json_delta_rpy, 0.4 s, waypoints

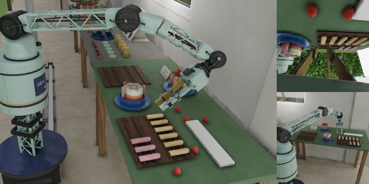R 903 -162 83, -64 -49 -59, 53 -84 12, 42. Base. Camera 1003 -1291 743, -17 86 -47, 97 23 7

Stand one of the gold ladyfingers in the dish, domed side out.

{"arm": {"position": {"x": 5.2, "y": -5.3, "z": -43.8}, "rotation": {"roll": 6.8, "pitch": 2.1, "yaw": 0.1}}}
